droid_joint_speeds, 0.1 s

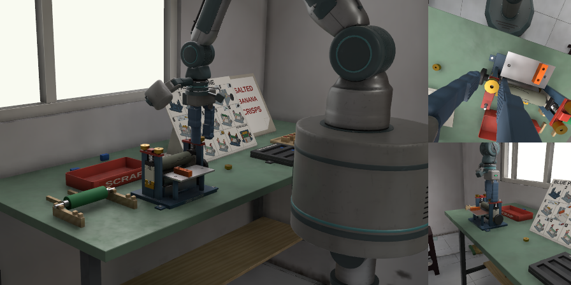R joints -2 38 118 -1 24 7, 503 17 156, 0 -1 -100, 6 100 -1, 38. Torso joints 293. Camera -431 1232 533, 57 -79 -24, -81 -59 2

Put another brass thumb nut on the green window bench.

[0.00, 0.00, 0.00, 0.00, 0.01, -0.01, 0.63, 0.000]
